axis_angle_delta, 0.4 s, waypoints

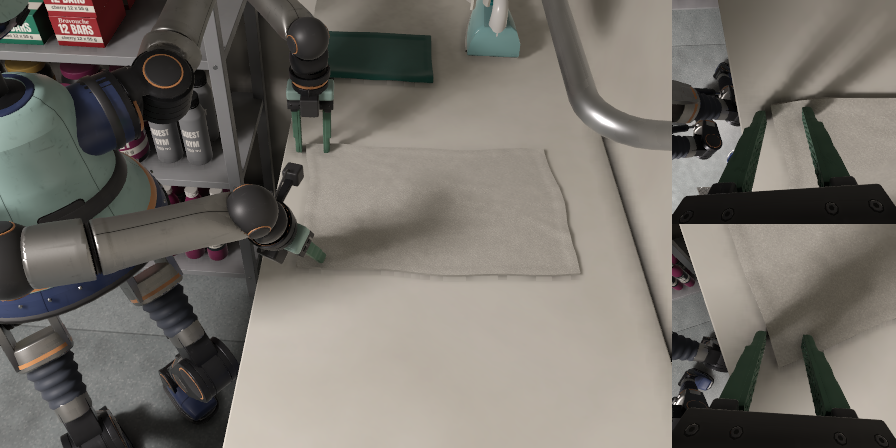R 360 278 918, -16 48 -86, 94 35 1, 40. L 164 450 915, 0 1 -100, 67 75 1, 40. Camera 882 -99 1692, -51 43 -74, 64 76 0

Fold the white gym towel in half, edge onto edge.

right position: 0.1 0.1 -0.3; rotation: -0.65 0.76 -0.06 0.3; gripper: 2.8
left position: -0.1 0.1 -0.2; rotation: -0.78 0.62 0.01 0.9; gripper: 2.8
